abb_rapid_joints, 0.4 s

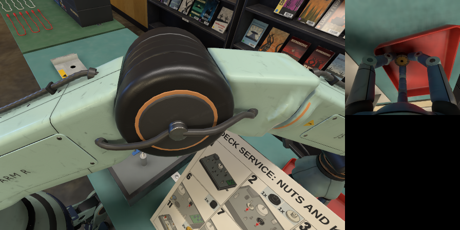R joints 38 48 56 7 67 9, 497 -400 822, 0 0 -100, 65 -76 0, 28, tips 0 -23 146, 18 11 146, -19 11 146. Torso joints 155. Base. Camera 138 -286 1295, 49 45 -75, 72 -69 6
MoveAbsJ [38.1,48.1,55.8,7.5,67.4,9.3], vmax, fine, tool0;
g_MoveTo 28.3;
Set_thumb [0.0,-23.5,146.4];
Set_index [17.9,11.0,145.9];
Set_middle [-18.8,11.5,146.3];
Set_torso [155.0];
Set_base [0.0,0.0,0.0];

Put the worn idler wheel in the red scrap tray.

MoveAbsJ [38.1,48.5,56.0,7.5,66.8,9.3], vmax, fine, tool0;
g_MoveTo 13.8;
Set_thumb [0.0,-13.7,142.4];
Set_index [8.4,5.5,141.8];
Set_middle [-6.4,2.5,140.4];
